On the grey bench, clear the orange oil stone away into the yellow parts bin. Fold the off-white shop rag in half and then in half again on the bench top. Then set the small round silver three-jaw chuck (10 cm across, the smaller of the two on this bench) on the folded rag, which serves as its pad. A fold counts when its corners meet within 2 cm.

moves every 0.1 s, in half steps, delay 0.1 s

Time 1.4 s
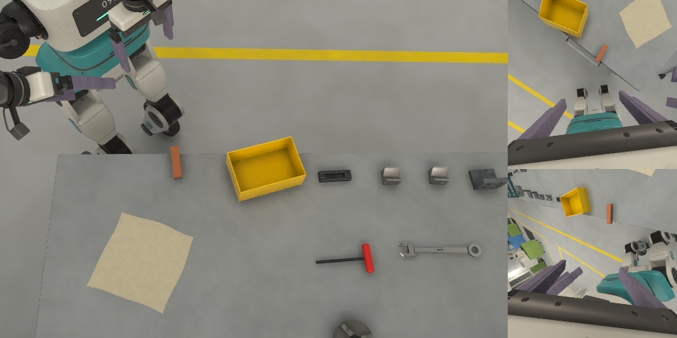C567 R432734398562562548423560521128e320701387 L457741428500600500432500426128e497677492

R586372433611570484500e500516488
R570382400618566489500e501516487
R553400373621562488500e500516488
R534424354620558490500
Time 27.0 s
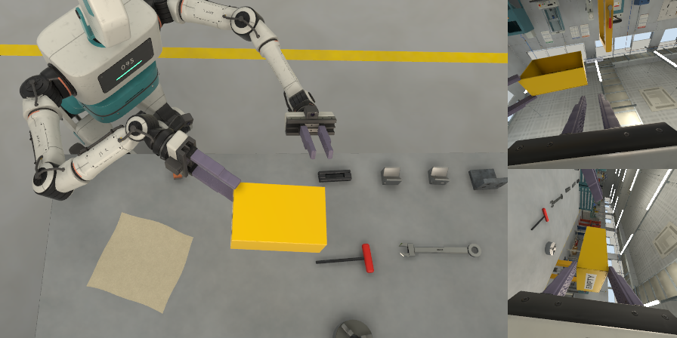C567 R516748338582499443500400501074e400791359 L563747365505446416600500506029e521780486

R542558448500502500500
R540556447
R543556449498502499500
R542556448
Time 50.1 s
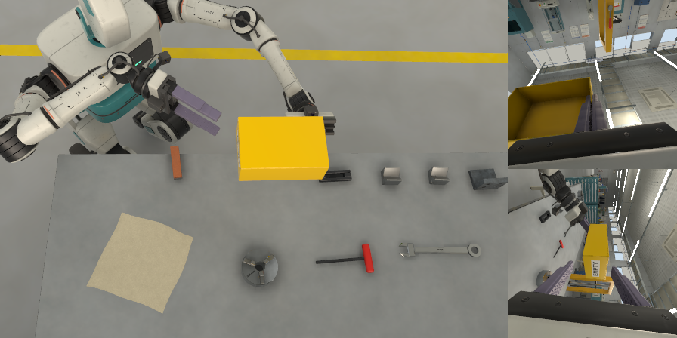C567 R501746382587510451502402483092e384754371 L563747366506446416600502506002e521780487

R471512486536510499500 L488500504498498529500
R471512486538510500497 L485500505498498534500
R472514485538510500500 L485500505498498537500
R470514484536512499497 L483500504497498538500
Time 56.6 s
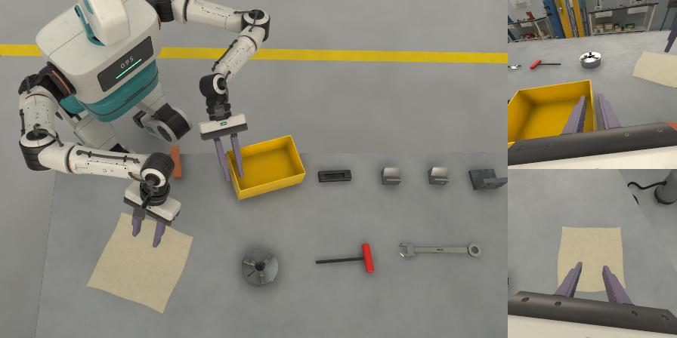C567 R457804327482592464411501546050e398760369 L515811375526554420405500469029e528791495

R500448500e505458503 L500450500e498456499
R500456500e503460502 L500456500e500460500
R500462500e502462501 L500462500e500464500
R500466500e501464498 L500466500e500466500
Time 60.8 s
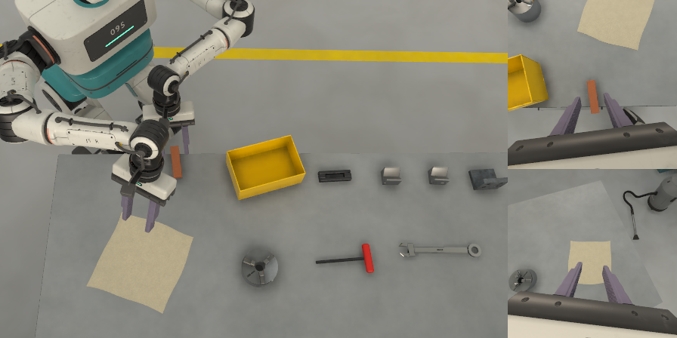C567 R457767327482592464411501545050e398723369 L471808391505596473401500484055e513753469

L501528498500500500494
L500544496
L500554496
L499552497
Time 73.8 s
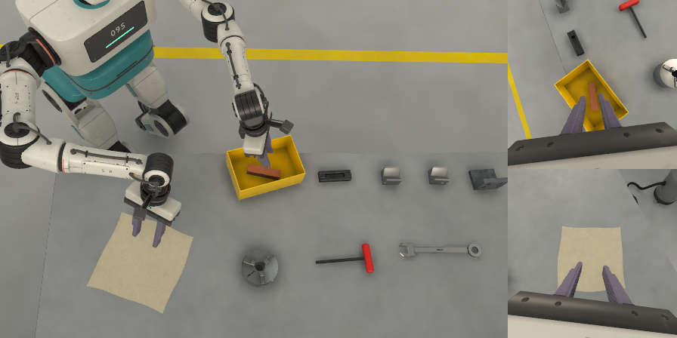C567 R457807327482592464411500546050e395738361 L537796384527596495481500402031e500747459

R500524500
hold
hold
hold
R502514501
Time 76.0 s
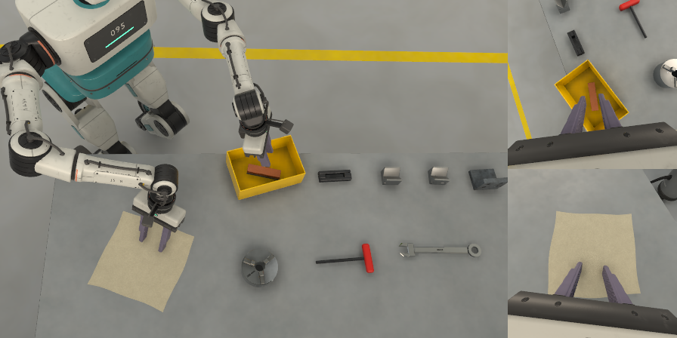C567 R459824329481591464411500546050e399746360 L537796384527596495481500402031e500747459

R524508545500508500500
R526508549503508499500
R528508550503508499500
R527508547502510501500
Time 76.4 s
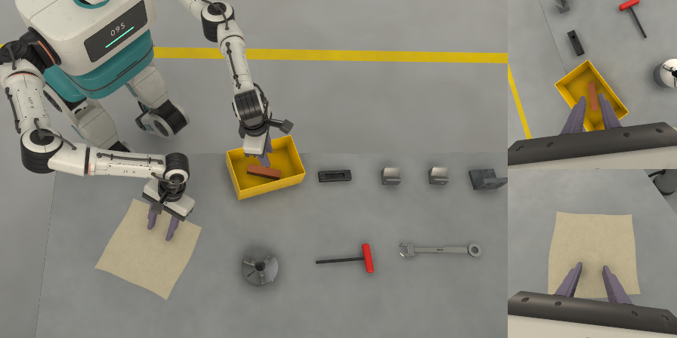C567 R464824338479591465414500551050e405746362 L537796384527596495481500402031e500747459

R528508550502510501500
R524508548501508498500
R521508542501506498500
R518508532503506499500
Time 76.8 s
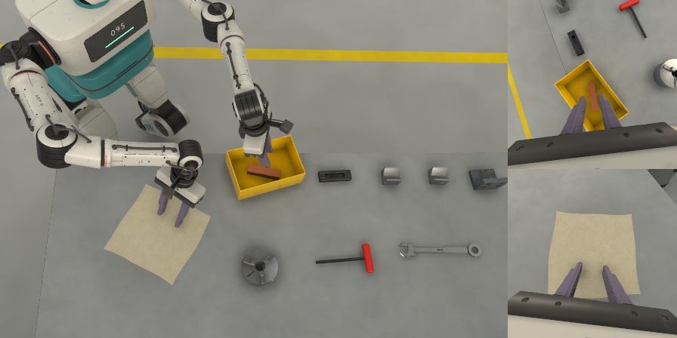C567 R470824349477591466418500557049e414747366 L537796384527596495481500402031e500747459

R514508523
R508508514
hold
hold
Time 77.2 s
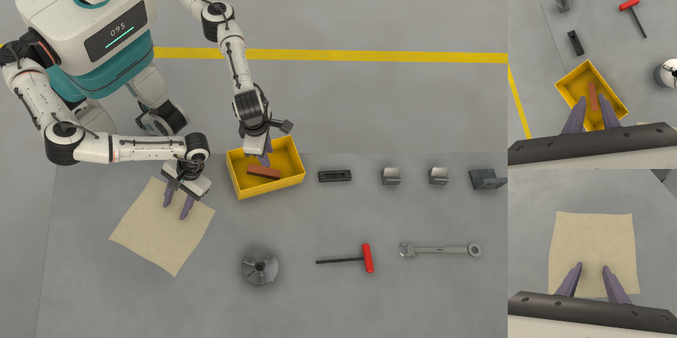C567 R473824353476591467419500559049e416748368 L537796384527596495481500402031e500747459

hold
R501488503
R499472502 L499500497500502500503
R497462493504502498500 L489500495499510502500
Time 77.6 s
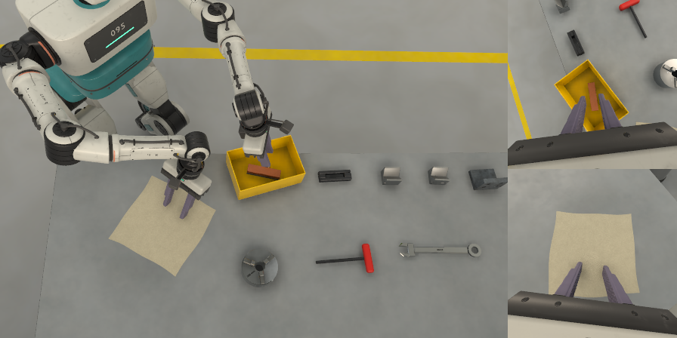C567 R473821353476592468419500559050e415746368 L537796384527596494481500402031e500747459

R493468489508500495503 L478502491500522504506
R492480486511498493500 L472504488499530506500
R490492486514498492504 L467504484499532506504e514498511
R491498488514498492500 L465506485499534506500e513500510
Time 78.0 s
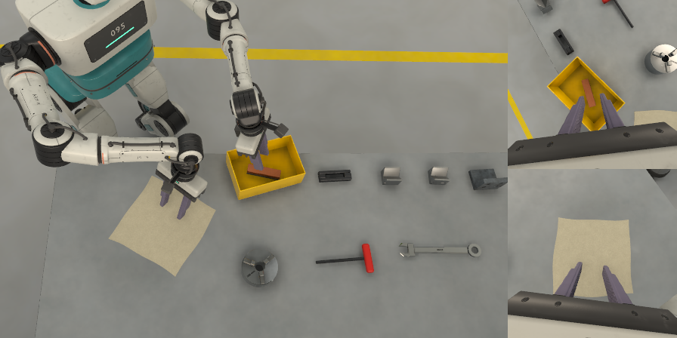C567 R471817351480595474419499558050e411745365 L532796381523597489464498407041e503747461

R491500485514498492500 L463506484497536508503e511502509
R491500485514498492500 L463506484496536507500
R491498485512498491503 L463504484495536504503
R491498485512498491500 L462506486497534505500
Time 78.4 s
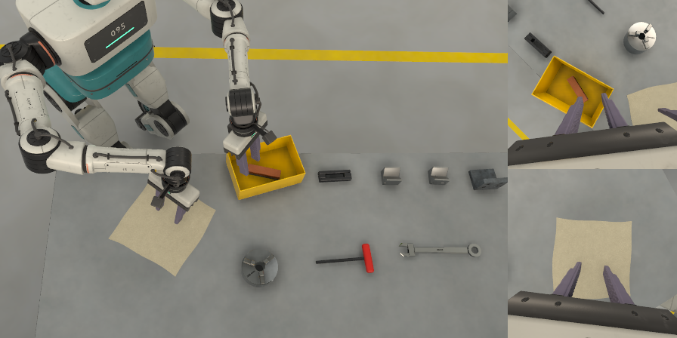C567 R469816348486598484418498557057e404746362 L524797378515597482440494420048e505747463

R491498485514498492500 L461508483497534505504
R489498484513498494500e479500492 L459510482493534503500
R489500484511498493503 L461510483492534502503
R491498485512498491500 L463508484492536502500
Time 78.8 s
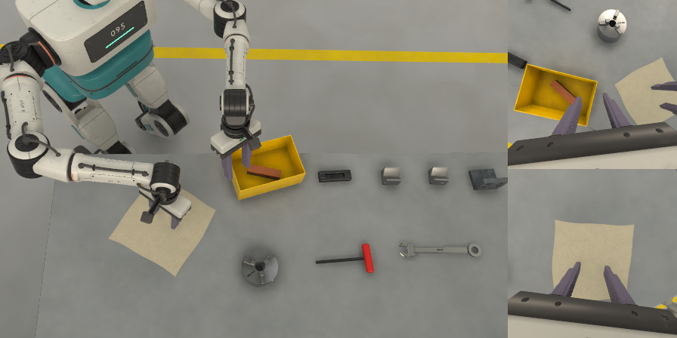C567 R467816344492599494417497555060e399747359 L515799374507597476422490439055e507750464

R491498485512498491500 L459510482492536502504
R491498485512498491500 L458510484492534502500
R490498486514498492503 L458510484490534501503
R491498485514498492500 L459510482488534500500
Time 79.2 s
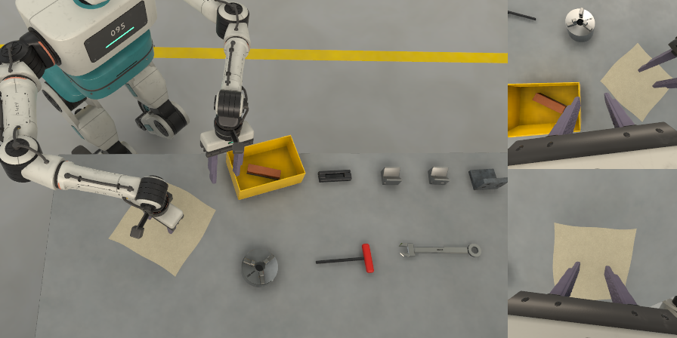C567 R465815341499600504416497553063e393749357 L506801371498595469408486463062e509753465

R491498485512498491500 L459512482489534498500
R491496485512498491500 L457512482489532498500
R491496485512498491500 L455510481487532499500e505512503
R491496485512498491500 L458512481487532499500
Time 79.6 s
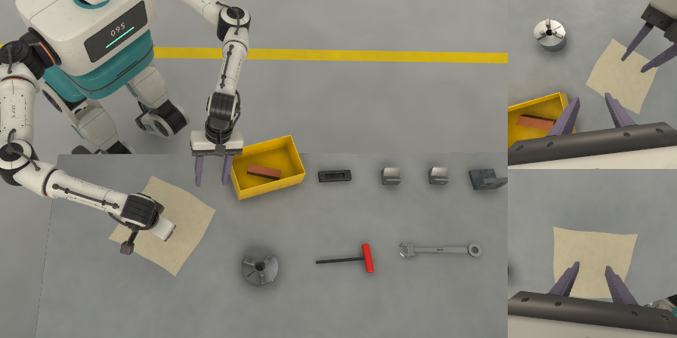C567 R463815337505599514414497552063e390751356 L496804366491592462402485489061e510757465

R490498486512498491500 L457514482486532496503
R490498486512498491500 L455514481486534496500
R491496485512498491500 L458514481486532496500
R491496485512498491500 L455514481483532497500
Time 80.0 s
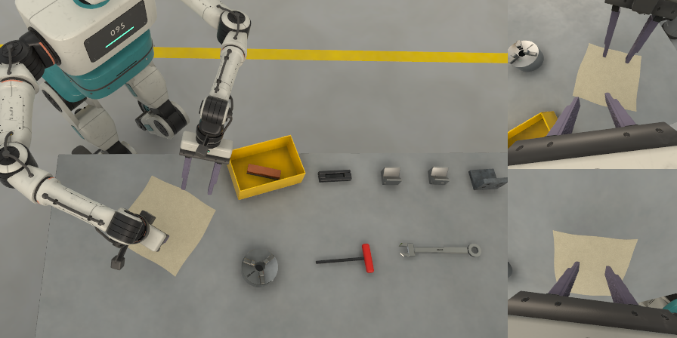C567 R461814334512596524413498550063e388753355 L487807362483588456402488515061e510761465

R489498484512498491500 L452516482483530494500
R491496485512498491500 L455516481483530494500
R491496488512498491500 L457514482484528495500
R493498489509498494500 L469510485486522496500
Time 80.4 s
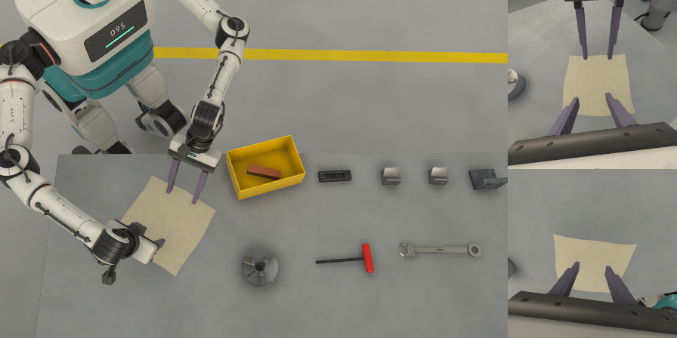C567 R458813331518592534413499548063e388756355 L477810358475583450408496539064e509766465

R495498492505500496500 L478506491490514496500
L489504495
L497502498500502500500
hold
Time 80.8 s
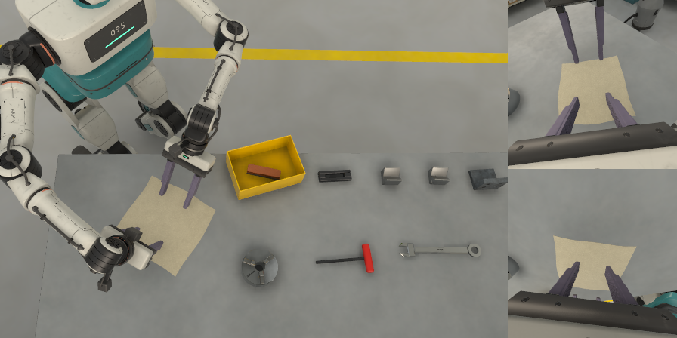C567 R458813330520591537412500548063e388757355 L473811356473581448412500547064e509769464

hold
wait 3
R501500498
hold
hold
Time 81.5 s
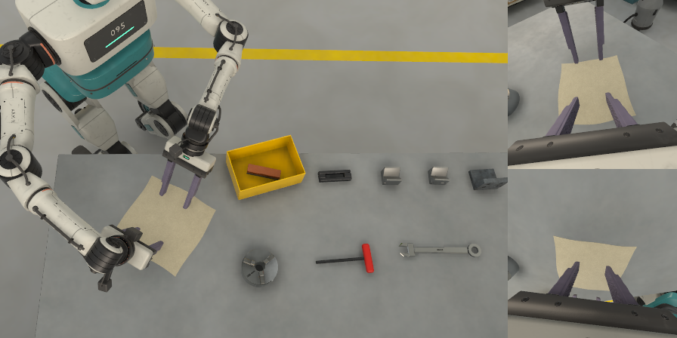C567 R458813329520591537412500548063e389757355 L473811356472581448412500547064e508769464

hold
R500512500 L499512502
R502526501500498500500 L501526503
R502540501 L502542501499498502500e506518509
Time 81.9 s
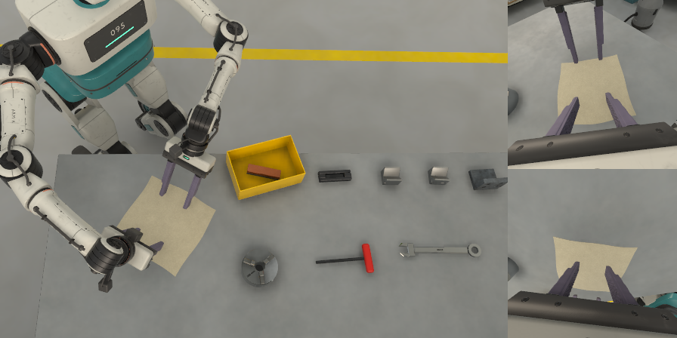C567 R458814329520591537412500548063e389757355 L473813357472581448412500547064e509770464

R504546500502498501500 L502552501
R503540499500498500500 L501544503
R502528501 L502530501
R497518501 L500518500
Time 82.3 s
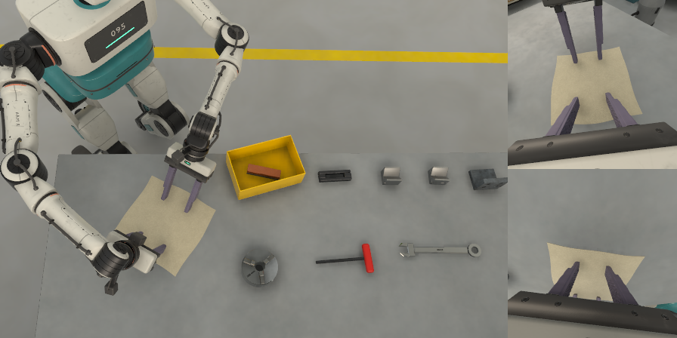C567 R459823329519591537411500547063e390762355 L473823357472580447412500547064e509775465

R500510500e503498499 L500510500
R500510500 L500508500500500500497
L500508500500500500509
hold
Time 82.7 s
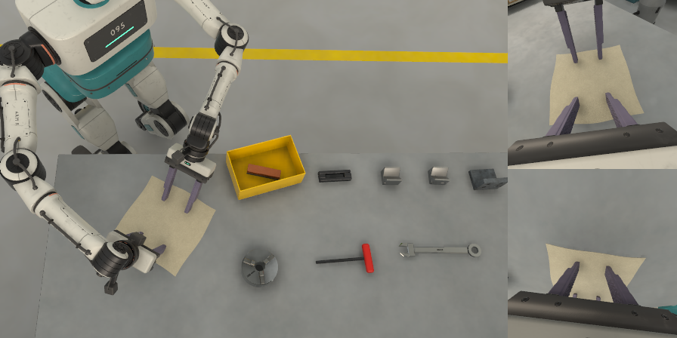C567 R458824330520591537412500547063e390762355 L473824357472580447412500547064e509776466

hold
hold
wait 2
R498510499502500501490 L500508500503500499490
R498510499502500501490 L500508500503500499490
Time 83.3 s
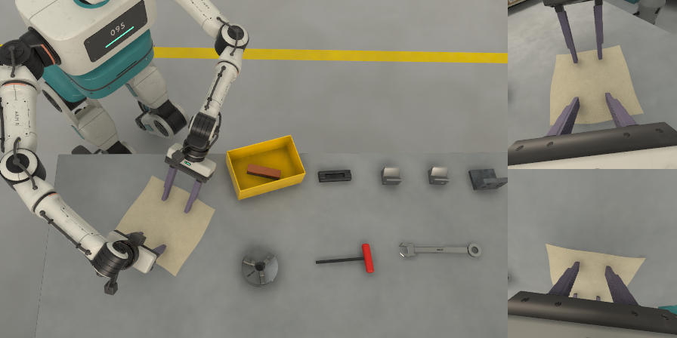C567 R458824330520591537412500547063e390762355 L473824357472580446412500547063e509776466

R498512499499500502490 L500508500502500501490
R498512499499500502500
R498510499502500501490
R498510499502500501490 L500508500503500499490
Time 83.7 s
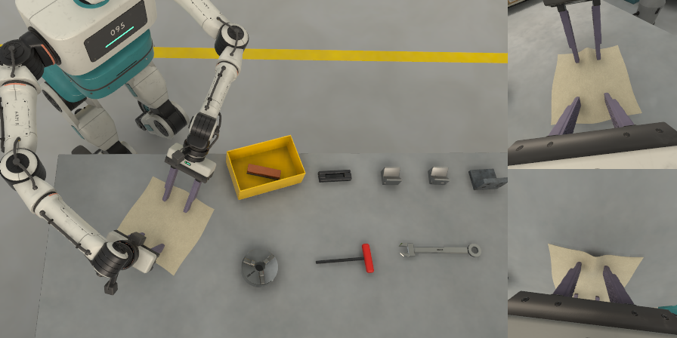C567 R458824330520591537412500547053e390762355 L473824357472580446412500547054e509776466

R498512499499500502490 L500508500503500499490
R498512499499500502490 L500508500503500499490
R498510499501500503490
R498510499501500503490 L500508500502500501490
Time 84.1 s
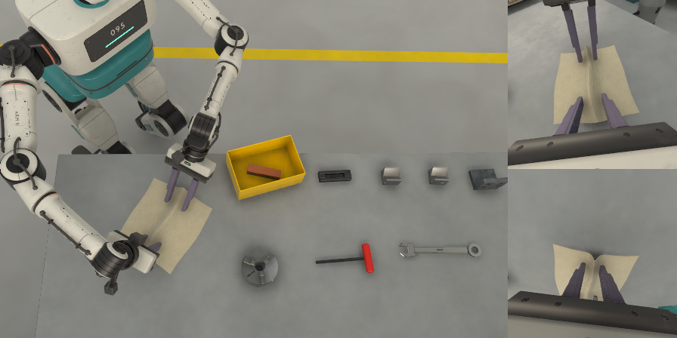C567 R459824330520591537412501547033e390762355 L473824357472580447412500547044e509776466

R498512499500500500490 L500508500502500501490
R498512499500500500490 L500508500500500500490
R497510501501500503493 L500508500501500498490
R498512499501500503493 L500508500503500499490
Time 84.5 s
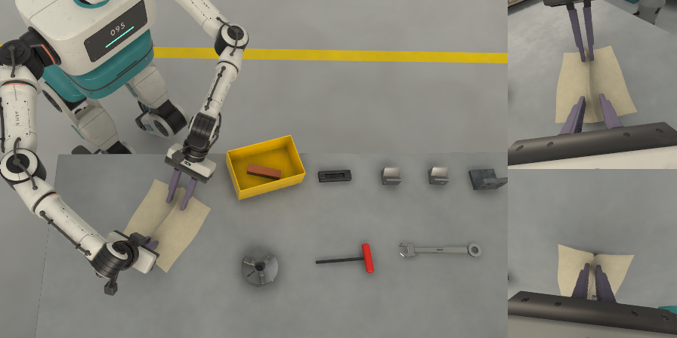C567 R459824329520590537412501547014e390762355 L473824357472580446412500547034e509776466

L500508500503500499490
L502508501502500501490
L503508499502500501490
L503508499503500499493
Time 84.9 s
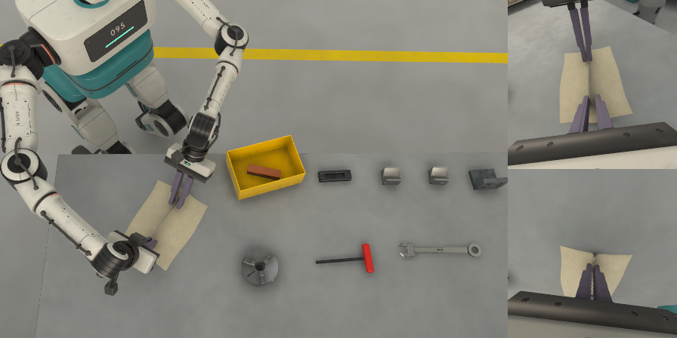C567 R459824330520590538411500547006e390762355 L473824357472580447412500547014e509776466

L500508500503500499493
L500508500
hold
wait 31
R498500499498500499500 L503496499499500497500
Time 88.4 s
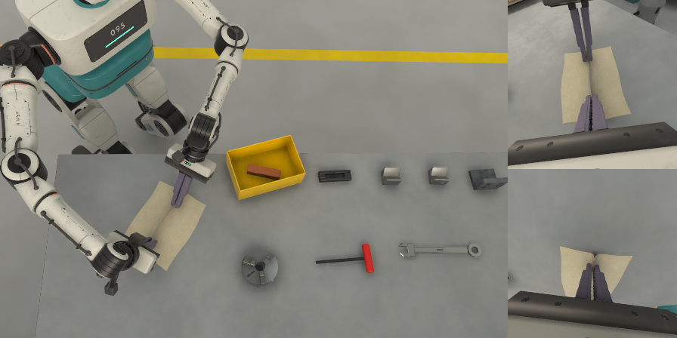C567 R459824330520590538411500547006e390762355 L473824357472580447412500547003e509776466

R501486498496500495500 L503482499498500492500
R504460498493502489495 L505458496494502487495
R505440496490502482500 L505440496492502483500
R506434494488502481500 L508434495490502482500
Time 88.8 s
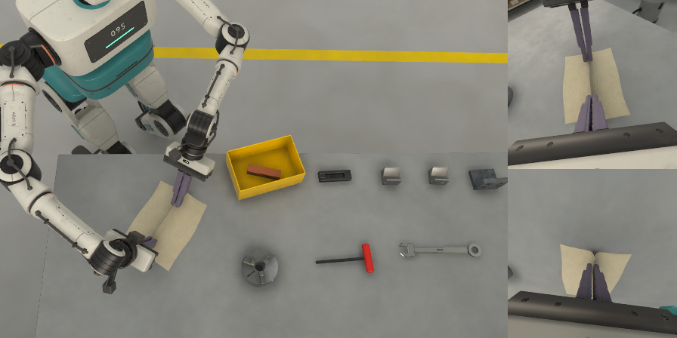C567 R459820329524591535412505547004e385760354 L474819356476580445412506547003e510773466

R508436495490502482500 L509434494490502482500
R510440495490504482500e457478501 L515440491491504480500e503458499
R512448489489508479500 L521450485489508479500e500464500
R517462484486512477500 L528462477486512477500e500480500
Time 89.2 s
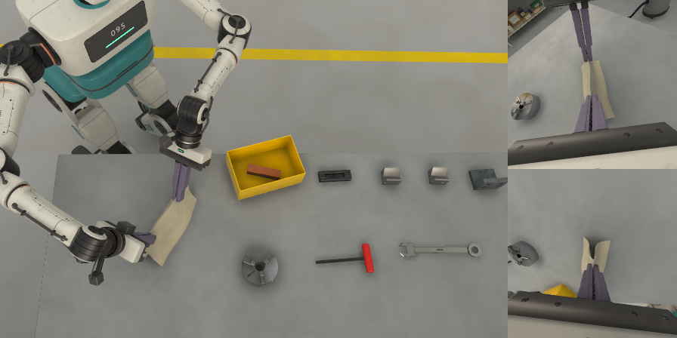C567 R461806328537589526415522548002e375756354 L476805355486579440415522548002e511764466

R518478483484516476500 L533474473484516476500e505490508
R513492487484516476500 L525492478483516475500
R501508494484514473500 L515510488481512474500
R487528506483508475500 L496530502483508475500
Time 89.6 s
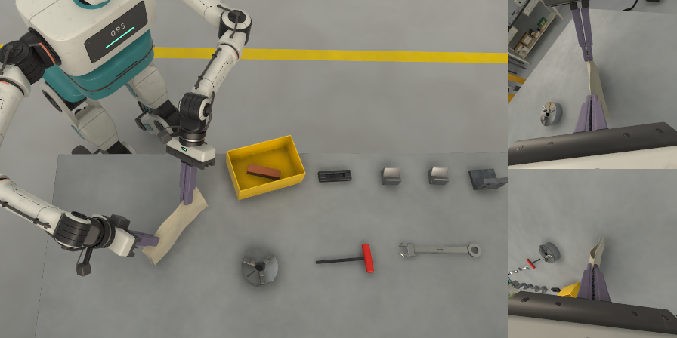C567 R464800325555583511426542553002e363756354 L482799350493573432426542553002e511761466

R475540517483504475500 L479540515483504478500
R464538527485502479500 L465538526484502481500
R458530533487500483500 L458530533487502483500
R456524536490498486500 L456524536490500486500
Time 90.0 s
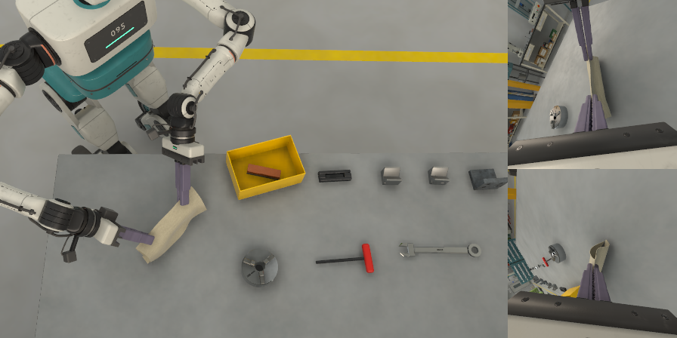C567 R459807328569572498438561549002e343762359 L478807353502564423438561549002e514765470

R453522537492498490500 L454522535492500490500
R452520539495500492500 L453522537494500491500
R453520537496500495500 L453520537497500493500
R458524533 L458524533498500496500
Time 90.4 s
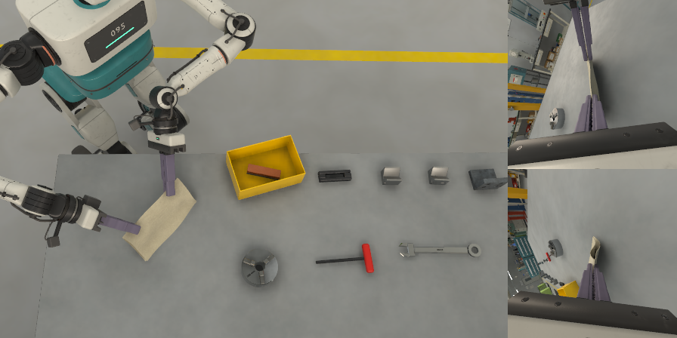C567 R447813337576565493444570544002e325764370 L466812362508558419444570544002e514772470

R464528527 L464528527e491514492
R469530523 L469530523
R472530523 L473530521
R479524518 L479524518
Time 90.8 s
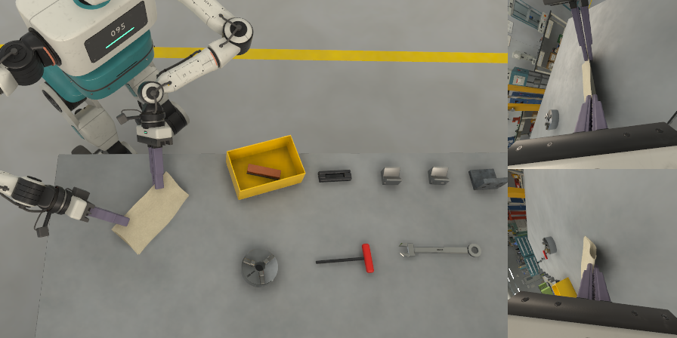C567 R440818343576565493444570544002e320764375 L460817367508557418445571544002e513774469

R486516510 L488516511
R492508505 L492508505
hold
hold
